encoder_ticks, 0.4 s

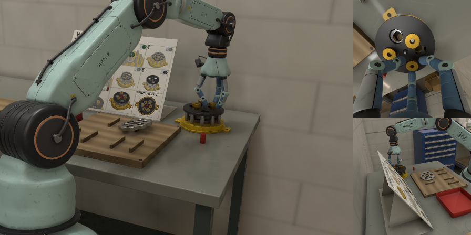R joints 40 37 57 8 77 43, 469 -391 89, 0 0 -100, 9 -100 0, 34, tips 0 -25 146, 22 13 146, -22 12 147. Torso joints 154. Base. Camera -703 -244 409, 95 -3 -31, -1 -100 6
2508,2470,2700,2134,2924,2539,34,0,-25,146,22,13,146,-22,12,147,154,0,0,2048

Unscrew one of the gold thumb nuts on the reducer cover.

2508,2471,2700,2134,2924,3155,34,0,-24,146,21,12,146,-22,12,146,154,0,0,2048
